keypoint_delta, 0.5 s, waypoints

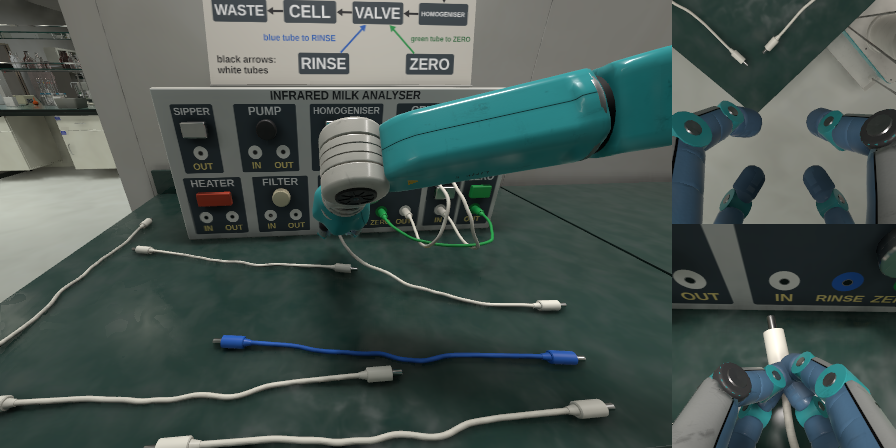R 2 209 437, -7 66 75, 75 53 -40, 0, tips 0 -1 121, 6 0 125, 0 8 122, -9 0 123. L -318 -58 137, 0 100 0, 100 0 8, 40, tips 0 27 123, 27 0 123, 0 -27 123, -27 0 123. Base. Head -5 26. Camera 278, 0 44 90, 100 0 0

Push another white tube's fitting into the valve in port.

R488508525519499504517499501t500519486i466500470m500471476r530500475 L500500500504500500495500500t500500500i500500500m500500500r500500500 B500500500 E499500
